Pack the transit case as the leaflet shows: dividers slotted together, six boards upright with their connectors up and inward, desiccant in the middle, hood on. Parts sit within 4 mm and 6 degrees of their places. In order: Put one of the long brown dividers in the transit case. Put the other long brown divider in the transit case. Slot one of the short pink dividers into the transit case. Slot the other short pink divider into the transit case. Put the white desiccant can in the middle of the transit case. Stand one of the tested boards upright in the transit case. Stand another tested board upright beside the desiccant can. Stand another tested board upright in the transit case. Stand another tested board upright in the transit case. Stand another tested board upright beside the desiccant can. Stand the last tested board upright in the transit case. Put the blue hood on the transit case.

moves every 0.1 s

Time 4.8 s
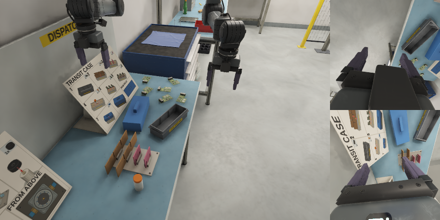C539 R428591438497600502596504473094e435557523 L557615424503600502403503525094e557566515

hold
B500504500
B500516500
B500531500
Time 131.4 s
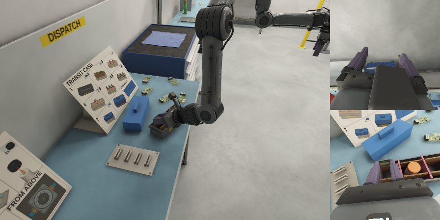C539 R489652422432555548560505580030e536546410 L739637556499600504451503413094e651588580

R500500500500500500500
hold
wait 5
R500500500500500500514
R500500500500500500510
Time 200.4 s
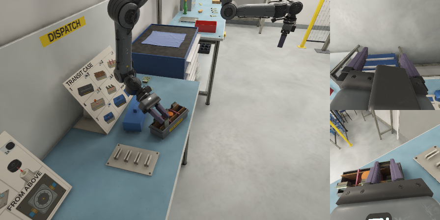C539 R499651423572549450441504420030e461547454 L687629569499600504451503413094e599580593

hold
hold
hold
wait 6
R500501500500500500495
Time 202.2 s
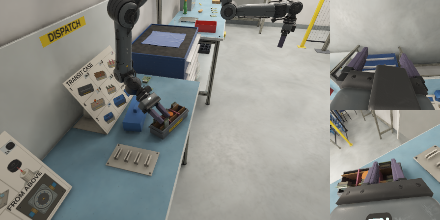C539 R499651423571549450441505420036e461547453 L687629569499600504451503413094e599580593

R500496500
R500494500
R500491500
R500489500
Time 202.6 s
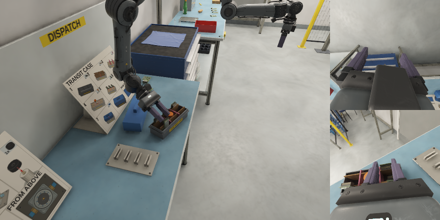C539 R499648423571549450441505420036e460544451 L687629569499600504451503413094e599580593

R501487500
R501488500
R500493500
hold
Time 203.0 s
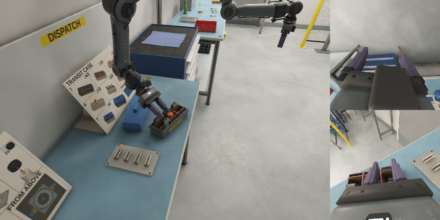C539 R499644423571549450441505420036e459540448 L687629569499600504451503413094e599580593

hold
hold
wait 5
R496496508502504504508
R491491516504508507500
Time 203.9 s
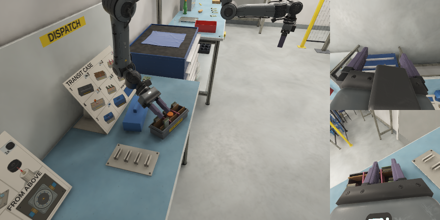C539 R499643424569551449439504421036e458539447 L687629569499600504451503413094e599580593

R488489519506509509500
R489490519507509508500
R490495518508511508500
R489501519510512508500
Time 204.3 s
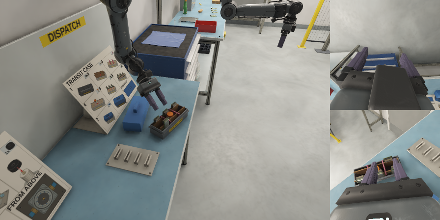C539 R495639432553565446427503432044e457530442 L687629569499600504451503413094e599580593

R489503520511512508500
R489503520511512508500
R490502520511512507500
R490502520511512506500
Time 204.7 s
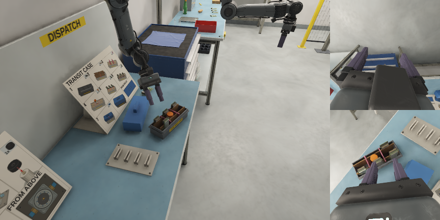C539 R490641440535579449415504447044e457526439 L687629569499600504451503413094e599580593

R490502521511512506500
R490502522512513506500
R490502521513513505500
R490502520513512504500
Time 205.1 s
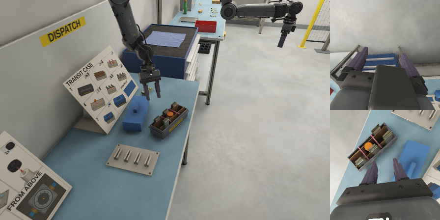C539 R486642449519589459406504466044e459522435 L687629569499600504451503413094e599580593

R490502521513512504500
R490502522513512503500
R490502522513512503500
R490503522513512502500
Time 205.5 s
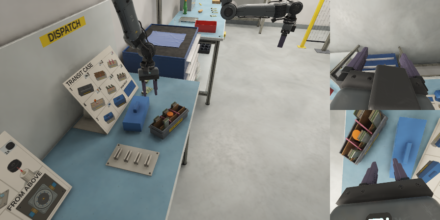C539 R481643457508597475401504485044e462517430 L687629569499600504451503413094e599580593

R492502522513512501500
R493501523514512501500
R493501522514512500500
R492501521513513500500
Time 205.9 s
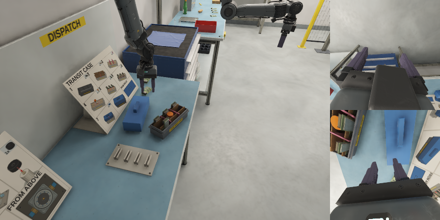C539 R478644466504600494400504504044e464515427 L687629569499600504451503413094e599580593

R491500522513513499500
R493500522514512498500
R493504522513511498500
R493509522512510498500
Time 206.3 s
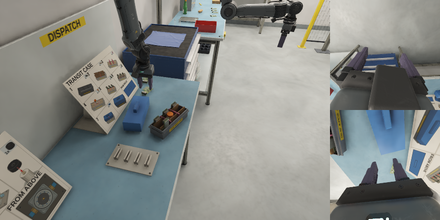C539 R474645475507599512403503523044e465514427 L687629569499600504451503413094e599580593

R493511524512509497500
R495511522511509496500e495513509
R495511522511509496500
R496511522511509496500
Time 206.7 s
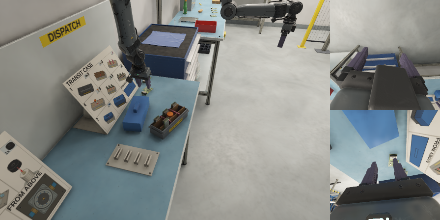C539 R470651485515595528407503538044e462520431 L687629569499600504451503413094e599580593

R494510522511510495500
R494510521511510495500
R494510521511509495500
R496511519509508494500
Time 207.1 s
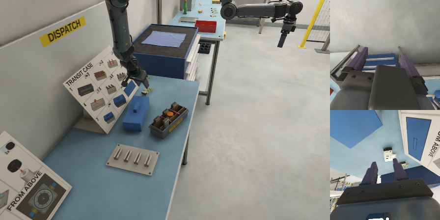C539 R467656494527587541414502551044e458526438 L687629569499600504451503413094e599580593

R497515513506505496500
R498519506502502499500
R500514501
hold
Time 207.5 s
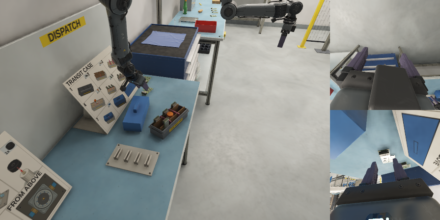C539 R466663498532584544417503556044e456533445 L687629569499600504451503413094e599580593

hold
hold
hold
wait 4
R499507499500499500500
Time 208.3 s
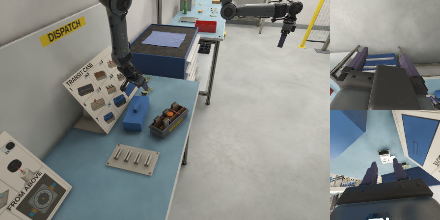C539 R466663498532584543417502556044e456533445 L687629569499600504451503413094e599580593

R498515498
R500518499
R500517499
R499510499
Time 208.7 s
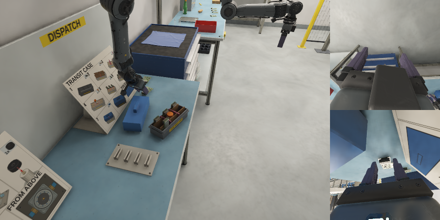C539 R466670497531584544416502555044e457538448 L687629569499600504451503413094e599580593

hold
hold
hold
hold
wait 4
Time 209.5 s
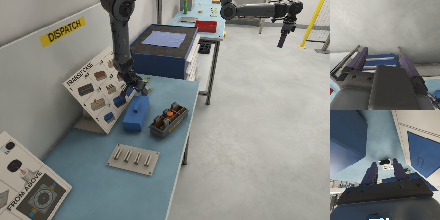C539 R465670497531584544416502555044e457539449 L687629569499600504451503413094e599580593

R501503500
R501505500500499500500
R501504500
R500503500
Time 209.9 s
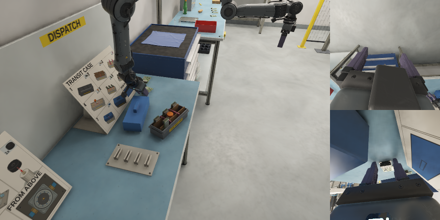C539 R466672497531584544416502554044e458540449 L687629569499600504451503413094e599580593

hold
hold
hold
R500500500
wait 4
R500500500500500500495
hold
R500500500500500500495
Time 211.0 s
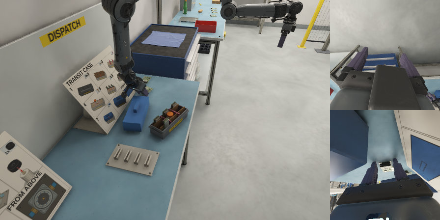C539 R466672497531584544416502554044e458540450 L687629569499600504451503413094e599580593

hold
R500500500500500500495
hold
R500500500500500500495
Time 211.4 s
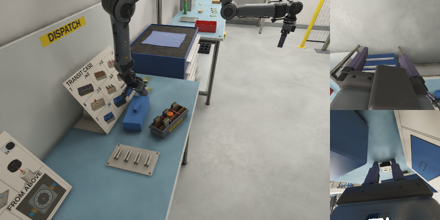C539 R466672497531584544416502554031e458540450 L687629569499600504451503413094e599580593

hold
R500500500500500500495
hold
R500500500500500500495
R500500500500500500504
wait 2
R501491500
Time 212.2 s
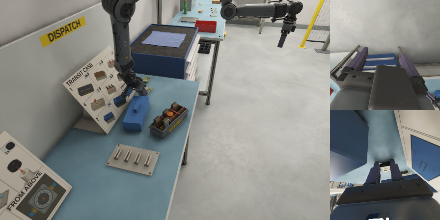C539 R466672497531584544416502554030e458540450 L687629569499600504451503413094e599580593

R501483500
R501480499
R502481499
R501489499
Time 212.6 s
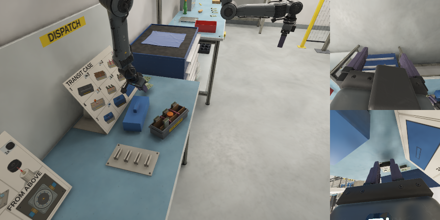C539 R466664497531585544416502554030e457534445 L687629569499600504451503413094e599580593

hold
hold
hold
hold
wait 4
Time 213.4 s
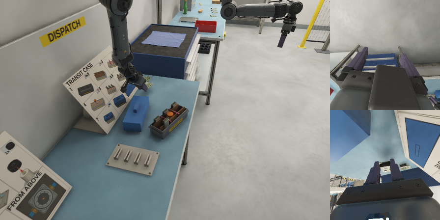C539 R466664497531584544416502554030e457533444 L687629569499600504451503413094e599580593

R507492494496496502500
R513485488492491504500
R514482485491489505500
R512481487491490505500
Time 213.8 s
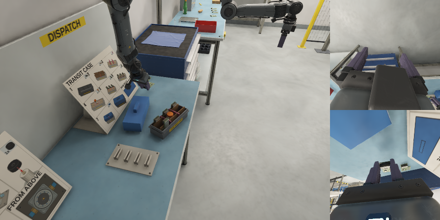C539 R471658493522590538411503545030e459527437 L687629569499600504451503413094e599580593

R512481488491490504500
R513481487491490503500
R514481486491490503500
R514482485490489503500
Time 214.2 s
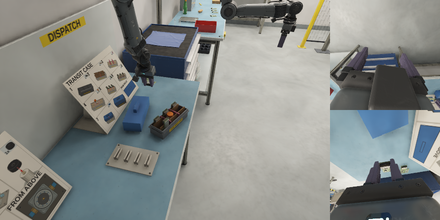C539 R477649487511595528405503530030e463520430 L687629569499600504451503413094e599580593

R514485484489488502500
R514488485489488502500
R515490485488488502500
R516491484487487501500
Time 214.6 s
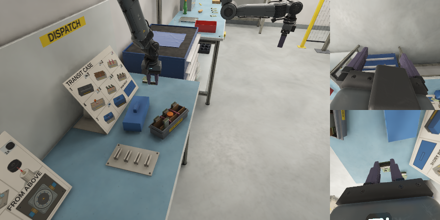C539 R485642481505599512401503511030e466516427 L687629569499600504451503413094e599580593

R516491484488487500500
R516491484488487499500
R516490484488487499500
R516489485488487499500
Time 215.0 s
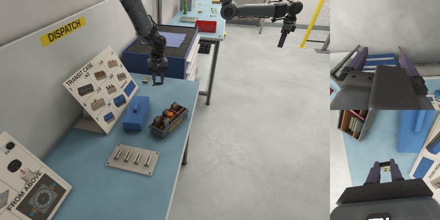C539 R492638475504600495401504490030e465517427 L687629569499600504451503413094e599580593

R516489484488487498500
R516488484488488497500
R517488485488488496500
R517488485488487496500
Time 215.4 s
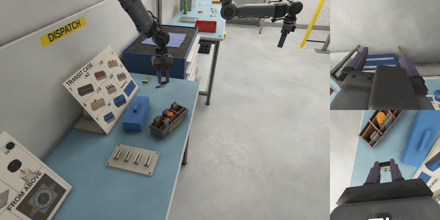C539 R500632469511597479405504470030e463520430 L687629569499600504451503413094e599580593

R518489484488487495500
R518490483488487494500
R514493482487488494500
R510497481488490494500
